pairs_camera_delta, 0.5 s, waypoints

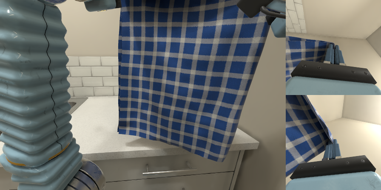R 222 -210 179, 12 -91 39, -14 -40 -90, 3. L -46 -255 275, 30 -58 75, -11 -81 -58, 7. Camera 1201, 0 -96 -29

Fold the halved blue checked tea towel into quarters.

R: position x=+0 y=+0 z=+0 rotation rx=-0.1 ry=-0.1 rz=+0.1 grip=-3 | L: position x=+0 y=+0 z=+0 rotation rx=-0.2 ry=-0.1 rz=-0.1 grip=-1
